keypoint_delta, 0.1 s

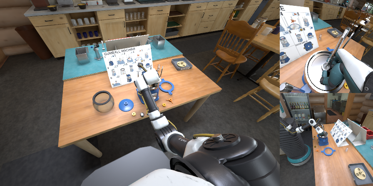R 79 552 560, -27 93 26, 69 0 73, 17, tips 18 24 107, 18 67 109, 7 45 62, -10 43 56, -22 41 51. Base. Head -25 48. Camera 711, 1 77 64, 100 -2 0

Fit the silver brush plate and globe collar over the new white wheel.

R501508500509500511489500490t500512495i502485493m500500500r500500500l500500500 B500500500 E501500
